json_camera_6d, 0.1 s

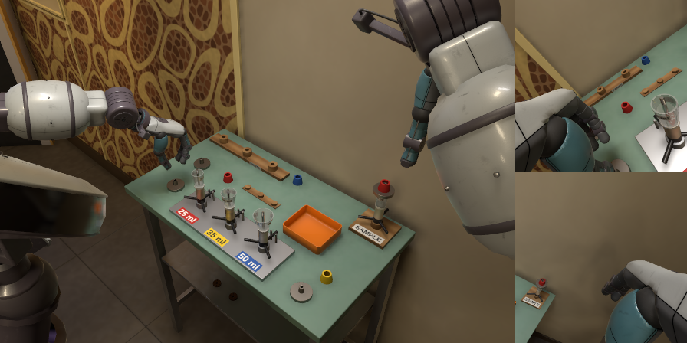R 269 -53 669, 2 77 63, 75 -43 50, 119, tips 21 -13 152, 30 130 154, 6 130 155. L -249 -33 1338, 2 78 63, -72 45 -53, 26, tips 22 -35 153, 34 -82 154, 9 -81 155. Base. Camera 934, -2 -77 -63
{"right": {"position": [0.269, -0.053, 0.669], "rotation": [-0.657, -0.468, 0.591, 0.754, -0.429, 0.498], "gripper": 0.119, "thumb": [0.021, -0.013, 0.152], "index": [0.030, 0.130, 0.154], "middle": [0.006, 0.130, 0.155]}, "left": {"position": [-0.249, -0.033, 1.338], "rotation": [0.694, 0.442, -0.568, -0.720, 0.446, -0.532], "gripper": 0.026, "thumb": [0.022, -0.035, 0.153], "index": [0.034, -0.082, 0.154], "middle": [0.009, -0.081, 0.155]}, "base": [0.000, 0.000, 0.000]}

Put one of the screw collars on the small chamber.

{"right": {"position": [0.269, -0.053, 0.669], "rotation": [-0.657, -0.468, 0.592, 0.754, -0.428, 0.498], "gripper": 0.119, "thumb": [0.021, -0.013, 0.152], "index": [0.030, 0.130, 0.154], "middle": [0.006, 0.130, 0.155]}, "left": {"position": [-0.264, -0.025, 1.366], "rotation": [0.668, 0.460, -0.586, -0.744, 0.437, -0.505], "gripper": 0.020, "thumb": [0.022, -0.038, 0.152], "index": [0.034, -0.081, 0.154], "middle": [0.009, -0.080, 0.154]}, "base": [0.000, 0.000, 0.000]}
